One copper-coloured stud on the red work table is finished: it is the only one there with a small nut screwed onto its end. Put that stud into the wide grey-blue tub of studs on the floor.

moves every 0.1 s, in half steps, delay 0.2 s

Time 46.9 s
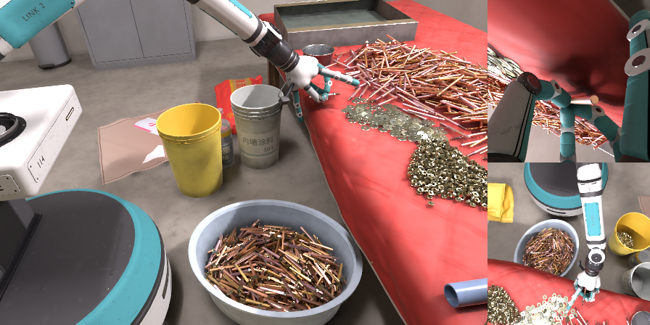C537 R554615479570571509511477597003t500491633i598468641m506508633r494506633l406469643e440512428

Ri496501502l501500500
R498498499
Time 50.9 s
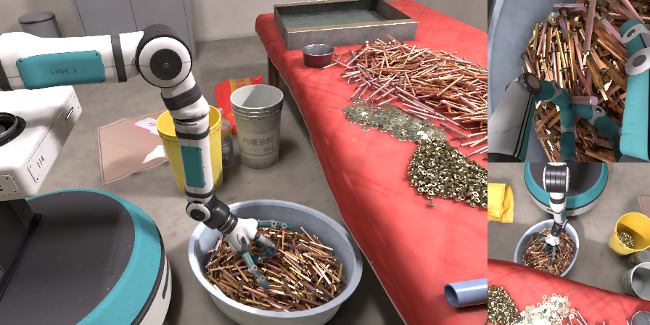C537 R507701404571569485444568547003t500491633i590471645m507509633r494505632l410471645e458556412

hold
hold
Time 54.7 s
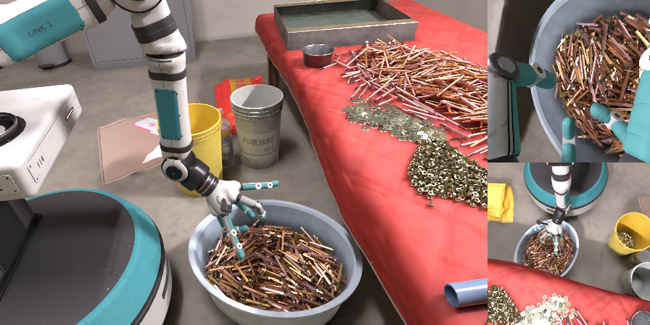C537 R498668406571569485444568547056t500464637i613463629m521529637r479529637l391465633e452522415

hold
hold
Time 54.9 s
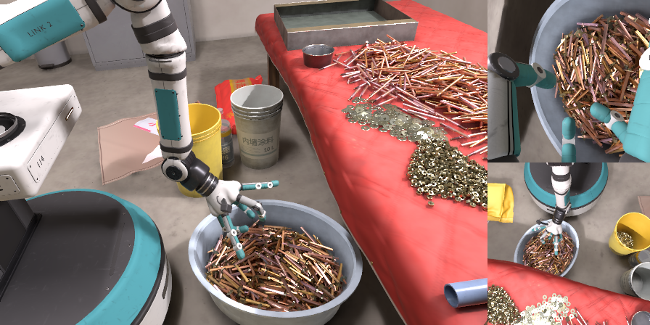C537 R498668406571569485444568547056t500464637i613463629m521529637r479529637l391465633e452522415

hold
hold
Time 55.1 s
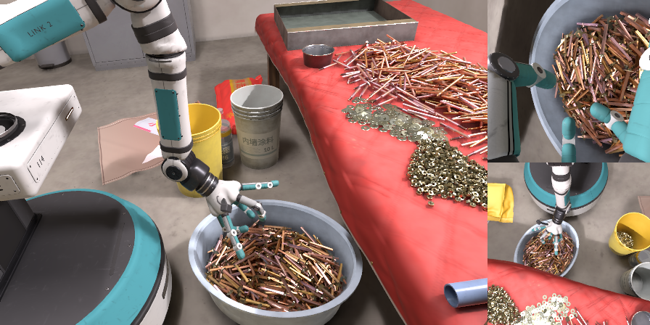C537 R498668406571569485444568547056t500464637i613463629m521529637r479529637l391465633e452522415

hold
hold
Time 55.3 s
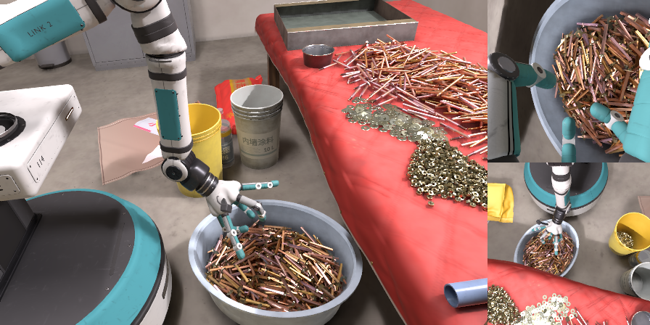C537 R498668406571569485444568547056t500464637i613463629m521529637r479529637l391465633e452522415

hold
hold
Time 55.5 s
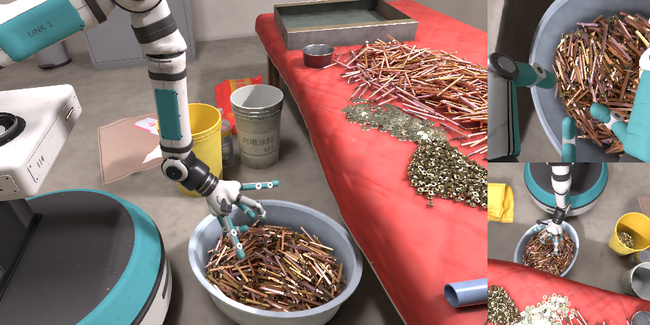C537 R498668406571569485444568547056t500464637i613463629m521529637r479529637l391465633e452522415

done
